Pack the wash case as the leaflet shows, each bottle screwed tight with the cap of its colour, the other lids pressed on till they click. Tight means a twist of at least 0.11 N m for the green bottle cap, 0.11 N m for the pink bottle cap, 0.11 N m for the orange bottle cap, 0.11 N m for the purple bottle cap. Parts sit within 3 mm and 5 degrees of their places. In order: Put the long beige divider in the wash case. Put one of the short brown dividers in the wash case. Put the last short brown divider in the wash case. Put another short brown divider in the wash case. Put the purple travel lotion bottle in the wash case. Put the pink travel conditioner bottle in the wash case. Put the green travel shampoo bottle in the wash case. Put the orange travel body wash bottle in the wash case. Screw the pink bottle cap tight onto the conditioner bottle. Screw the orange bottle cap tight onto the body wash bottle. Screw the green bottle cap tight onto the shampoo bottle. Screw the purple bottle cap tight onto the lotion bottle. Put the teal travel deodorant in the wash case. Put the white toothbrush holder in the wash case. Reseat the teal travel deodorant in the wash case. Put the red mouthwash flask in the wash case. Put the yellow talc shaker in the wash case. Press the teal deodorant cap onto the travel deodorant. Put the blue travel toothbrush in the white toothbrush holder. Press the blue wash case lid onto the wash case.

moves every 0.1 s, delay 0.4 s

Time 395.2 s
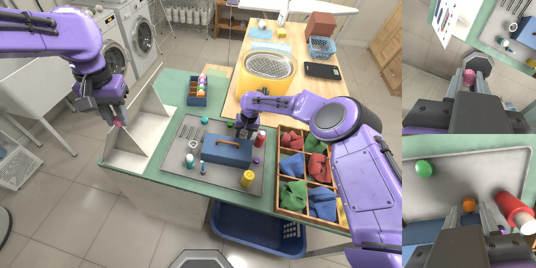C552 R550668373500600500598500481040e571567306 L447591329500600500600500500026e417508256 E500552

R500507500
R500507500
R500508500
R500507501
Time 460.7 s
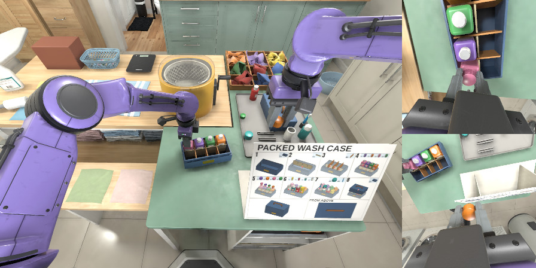C552 R552591328501600500600499499026e597515261 L488656359500600500490500400027e445554304 E500552

L500501500500495500500
L500501500500492500500
L500501500500492500500
L499500499500491500500
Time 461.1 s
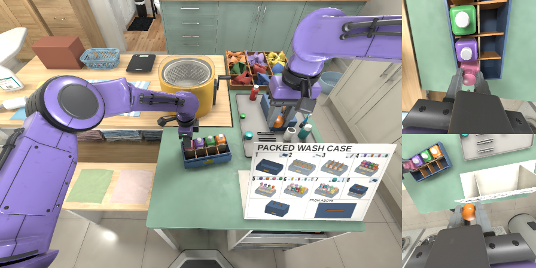C552 R552591328501600500600499499026e597515261 L488656359500600500494500400027e445554304 E500552

L499500499500491500500
L500500499500491500500
L500500499500492500500
L500500500500492500500
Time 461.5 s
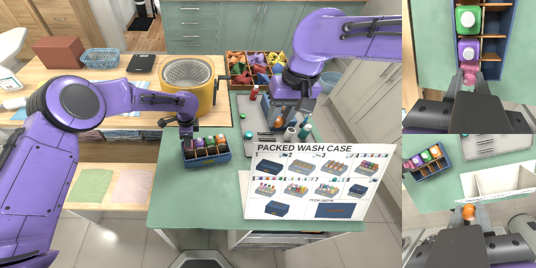C552 R552591328501600500600499499026e597515261 L488656359500600500503500400027e446554304 E500552

L500500500500492500500
hold
L500501501500497500500
hold
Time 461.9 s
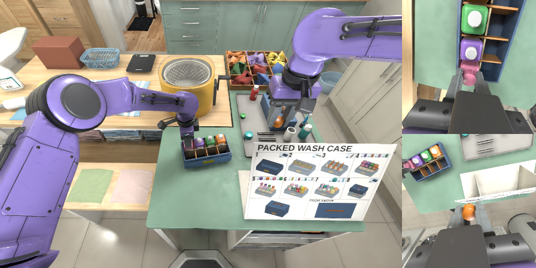C552 R552591328501600500600499499026e597515261 L488656358500600500513500401027e446553304 E500552

hold
hold
L500501500500500500514
hold
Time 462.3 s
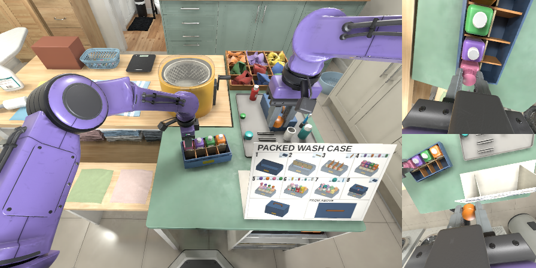C552 R552591328501600500600499499026e597515261 L488656359500600500519500402027e447553304 E500552

hold
hold
L500499500
hold
hold
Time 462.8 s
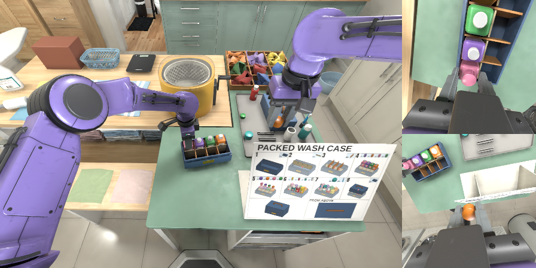C552 R552591328501600500600499499026e597515261 L488657359500600500519500402041e447553304 E500552

hold
R499501502500497500500 L500496500
R497502503500494500500 L500493500
R495502506500489500500 L500487500
R493503508500486500500 L500484500
R492503510500482500500 L501479500
R491504511500480500500 L500477499
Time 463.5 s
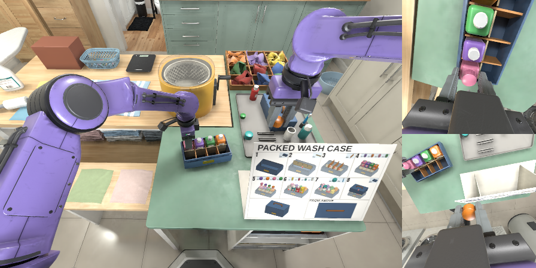C552 R552591328501600500600499499026e597515261 L488656359500600500519500402041e447553304 E500552

R492504511500479500500 L500476498
R491504511501479500500 L499477498
R491504511501479500500e501511515 L497479498500498500500
R491504511500479501500 L495481498500495500500
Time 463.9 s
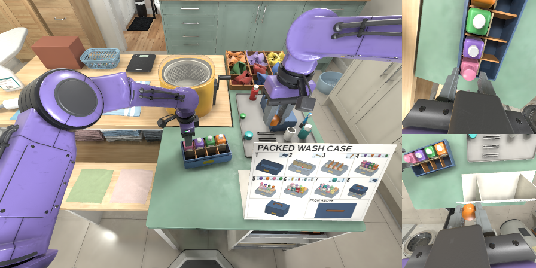C552 R550592331501600499599499515026e597517265 L488651359500600500519500402041e446549303 E500552

R491504511500479501500 L493482497500492500500
R491504511500479500500 L492483496500491500500
R491505511500479500500 L491484494500491500500
R491505511500478500500 L490484493500491500500
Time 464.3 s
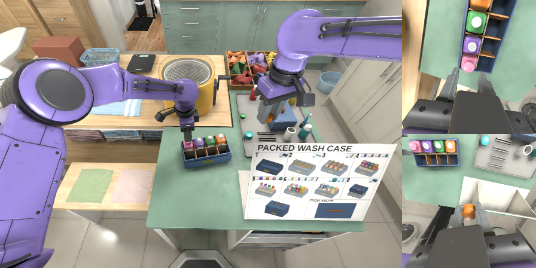C552 R547594335501600500592499539026e596519270 L488643358500600500520500402041e445544301 E500552

R492505512500478500500 L490485493499490500500
R492505512501479500500 L491485494499490500500
R491504512501479500500 L491485495500490500500
R491504511501479500500e498512514 L490486495500491500500
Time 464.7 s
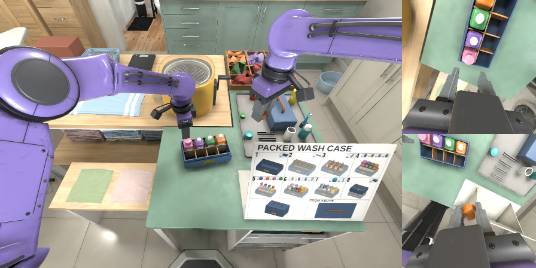C552 R544595339501600500579500561026e596523275 L485637357500600501529501404041e443539298 E500552

R490504511500479501500 L490485494500491500500e491488493
R491504511500479500500 L490485494499491500500
R491504512500479500500 L491485494500490500500
R491504512500478500500 L491486494500490500500
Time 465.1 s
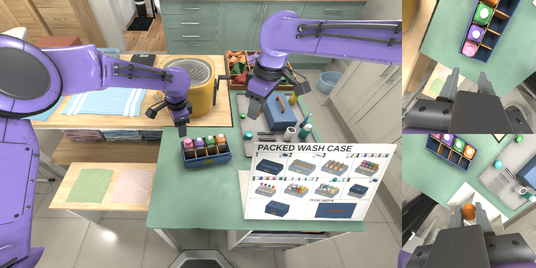C552 R541597343501600500561499579026e594526280 L482632355500600501540501408041e441534295 E500552

R491504511500478500500 L490486494500490500500
R492504510500479501500 L490486494499491500500
R491505510501479500500 L490486494499491500500
R491506510501479500500 L491486494500491500500
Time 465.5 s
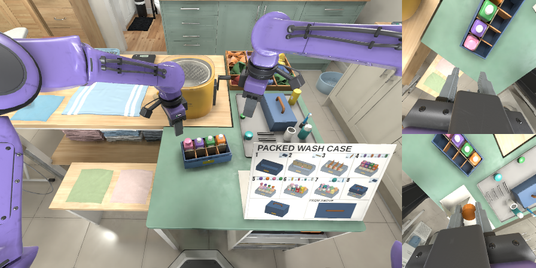C552 R538598347501600500539500592026e593530285 L479627353500600500550500413041e438530292 E500552

R492508509501479500500 L491486494500490500500
R493510508500479500500e497515511 L491485494500490500500
R495513507500479500500 L491485494500490500500
R495514507500478500500 L491485494500491500500
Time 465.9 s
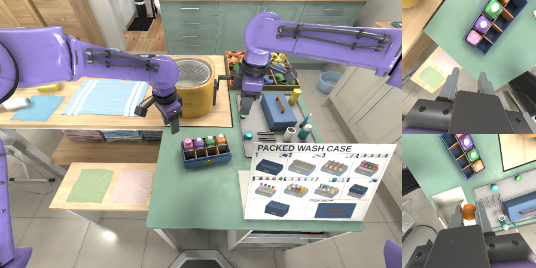C552 R535600351500600500514500599026e590534289 L475622351500600500560500420041e437526289 E500552

R496515507500478500500 L490486494499491500500
R495515506500479500500 L490486493499491500500
R495516505500479500500 L491487493500490500500
R495516505500479501500 L491487493500490500500
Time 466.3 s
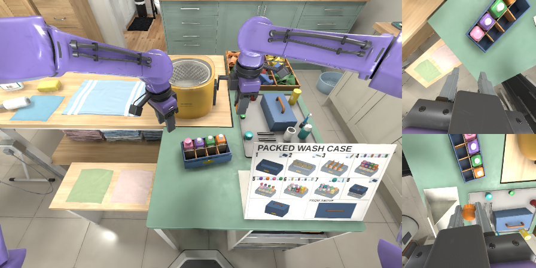C552 R533603354501600500488500599026e589538292 L472617349500600501569500427041e435521285 E500552

R495516506501479501500 L490488493500490500500
R495516506501479501500 L490489492500491500500
R495516506501479500500e498517508 L489490492500491500500
R495516505500479500500 L489490491500491500500
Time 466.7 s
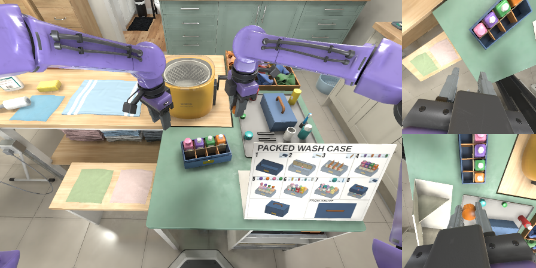C552 R531608356501600500463500593026e588543295 L469612347500600500576500435041e434518281 E500552

R495516505500479500500 L489489491499490500500
R496516506500478500500 L490489492499490500500
R496516506500478500500 L490490492499490500500
R495515507500479500500 L490490491500491500500
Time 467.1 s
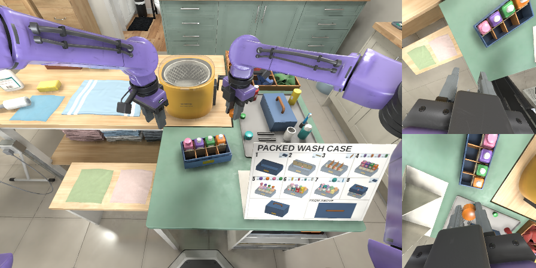C552 R529614358500600501441500581026e587548298 L466609344500600501583500445041e432515277 E500552

R494515506500479500500 L489490491500491500500
R495515506501479500500 L489490491500491500500
R495516505501478500500 L488490491500490500500
R495516505501479500500e496517505 L489491491500490500500
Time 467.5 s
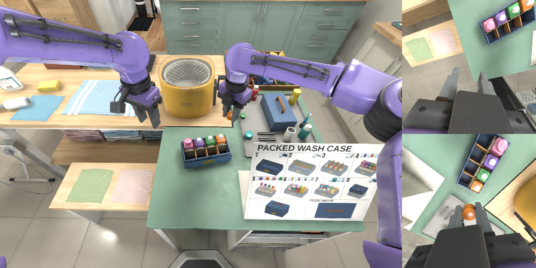C552 R528620360500600500422500563026e585553300 L462605341500600500589500455041e431512273 E500552

R495516506500479500500 L489491492500491500500
R496516506500479500500 L489491492499491501500
R496516506500479500500 L490490492499491500500
R496517506500479500500 L490490491499490500500
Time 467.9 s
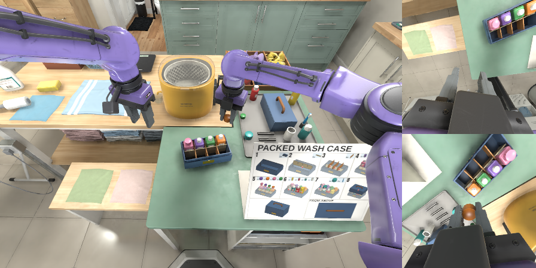C552 R526625362500600500409500541026e583557302 L458602338501600501594500465041e430510268 E500552

R496518505500479501500 L490490491500490500500
R497519504500478501500 L490490491500490500500
R499522502501478500500 L490490491500491500500
R500524500501479500500e501518501 L490490492500491500500
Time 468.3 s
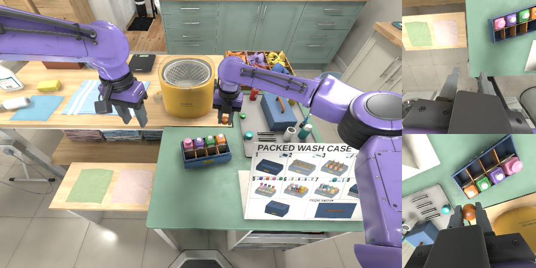C552 R524630364500600500401500516026e581563304 L454598335500600500597500476041e429508263 E500552

R500524500501480500500 L490491492500491500500
R500522500500482500500 L491492493500492500500e496497490
R500517500500486500500 L492493494500493501500e491499493
R500512500500489500500 L494495496500495501500e486501496
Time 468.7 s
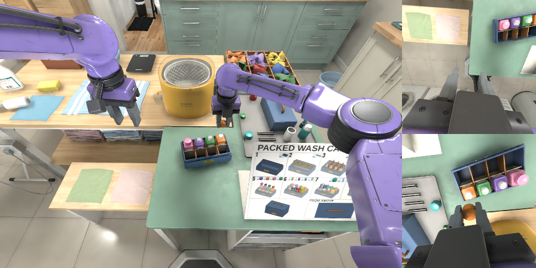C552 R523637366500600500400500490026e579568305 L451595332500600501599500488041e429506259 E500552

R500507500 L497497497
hold
hold
hold
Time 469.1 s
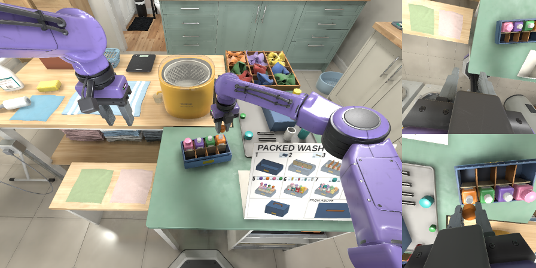C552 R523645366500600500405500469026e579573305 L448592330500600501600500497041e427505255 E500552

L500500500
hold
hold
R500501500
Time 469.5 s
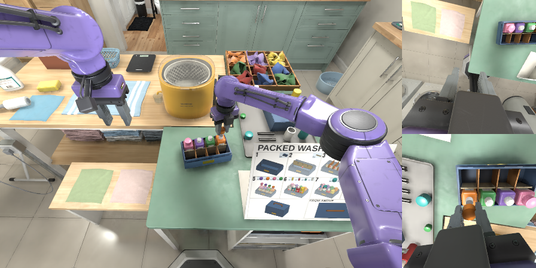C552 R523646366500600500407500464026e579574305 L447591329500600501600500500041e425505254 E500552

hold
R500502499
R500503499
R500503499
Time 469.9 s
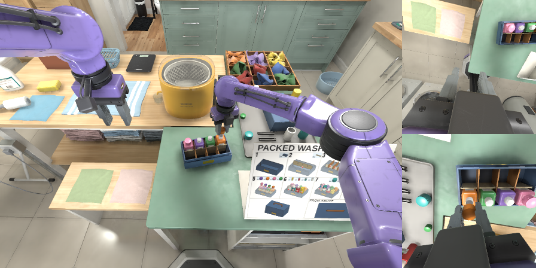C552 R523647366500600500407500464026e579574305 L447591329500600501600500500041e425505254 E500552

R500504500
R500503500
R500504500
R500503500
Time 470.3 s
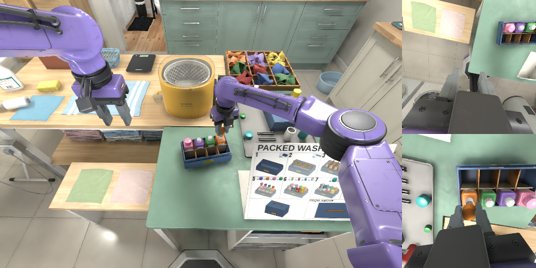C552 R523647366500600500407500464026e579575305 L447591329500600501600500500041e425505254 E500552

R500504499
R500503500
R500504500
R499503500
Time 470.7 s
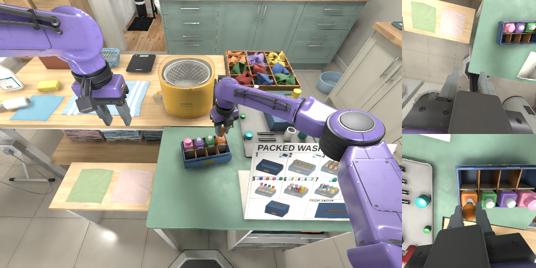C552 R523649366500600500407500464026e579575305 L447591329500600501600500500041e425505254 E500552

R499503500
R500503500
R501503500
R500504500
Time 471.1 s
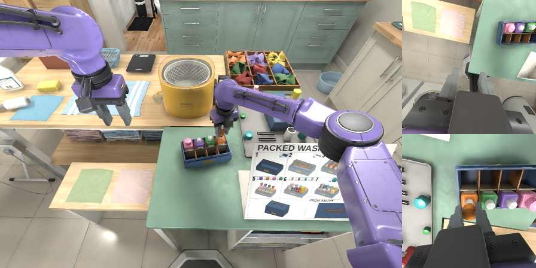C552 R523650366500600500407500464026e578576305 L447591329500600501600500500041e425505254 E500552

R500504500
R500504500
R500503500
R500503500
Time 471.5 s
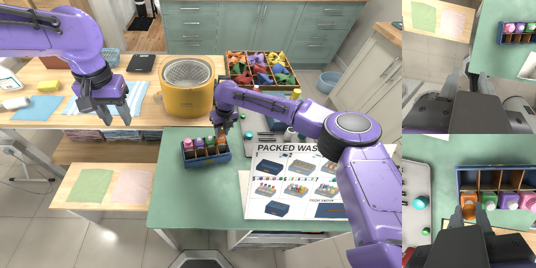C552 R523651366500600500407500464026e578576305 L447591329500600501600500500041e425505254 E500552

R500503500
R500504500
R500504500
R500504500
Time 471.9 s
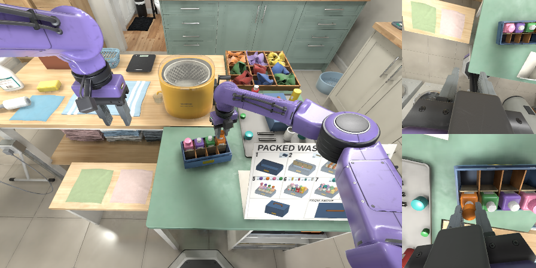C552 R523652366500600500407500464026e578577305 L447591329500600501600500500041e425505254 E500552

R500503500
R500503499
R500503499
R500503499
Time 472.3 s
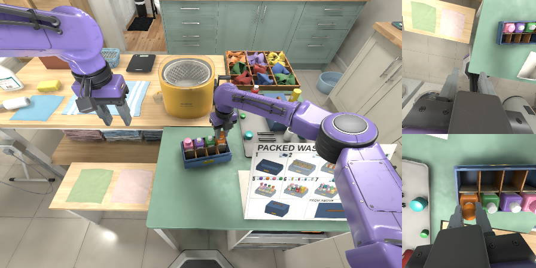C552 R523654366500600500407500464026e578578305 L447591329500600501600500500041e425505254 E500552

R500500500
hold
hold
hold
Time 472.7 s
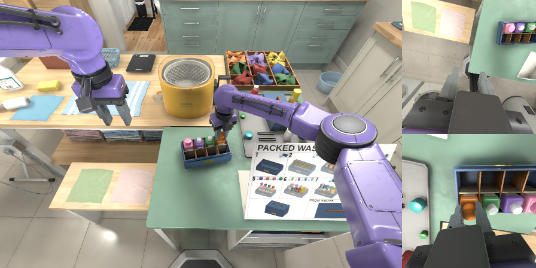C552 R523655366500600500407500464026e577578305 L447591329500600501600500500041e425505254 E500552

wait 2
R500500500500501500500
R500500500500509500500
R500501500500519500500
R500502500500528500500
R500502500500531500500
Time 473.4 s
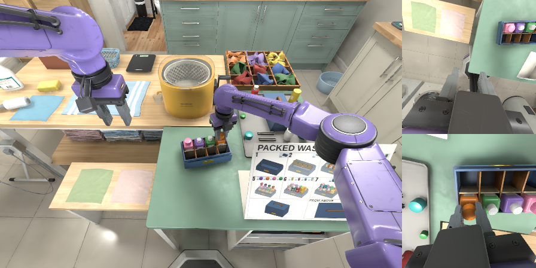C552 R523655366500600500407500464026e577578305 L447591329500600501600500500041e425505254 E500552

R500503500500532500500
R500502500500532500500
R500502500500532500500
R501502500500532500500
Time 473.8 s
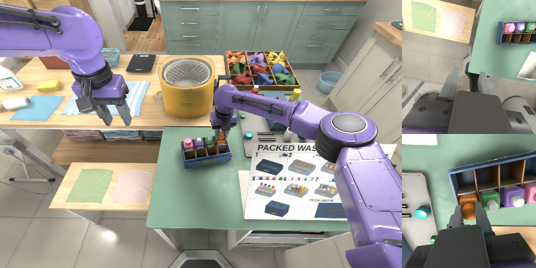C552 R523655366500600500401500486026e577577306 L447591329500600501600500500041e425505254 E500552

R501502500500532500500
R501502500500533500500
R501502500500533500500
R500502500500532499500
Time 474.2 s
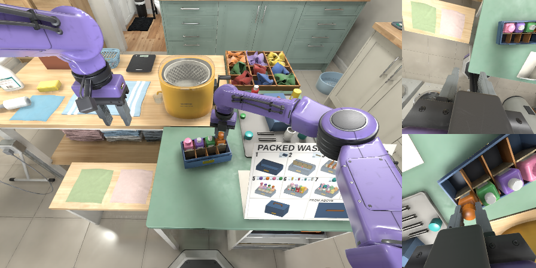C552 R523655366500600500403500523026e576574306 L447591329500600501600500500041e425505254 E500552

R500502499500532499500
R500502499500532500500
R500502499500532500500
R500502500500532500500
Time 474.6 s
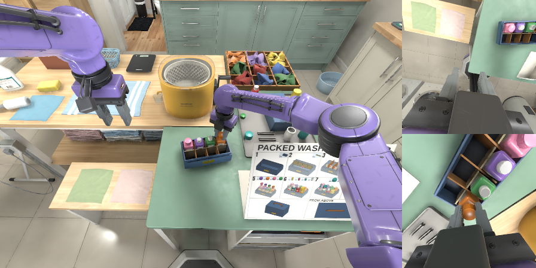C552 R523655366499600501419499559026e575572306 L447591329500600501600500500041e425505254 E500552

R500502500500532500500
R500501500500532500500
R500502500500532500500
R500502500500532500500
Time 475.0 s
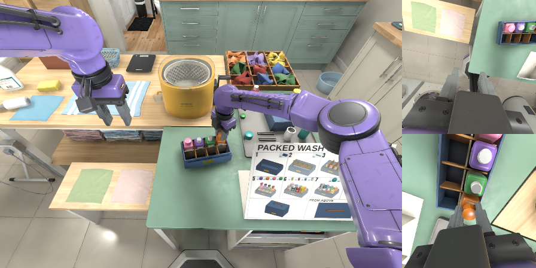C552 R523655366500600501447499584026e574569306 L447591329500600501600500500041e425505254 E500552

R500502500500533500500
R500501500500532500500
R500502500500532500500
R500502500500532500500
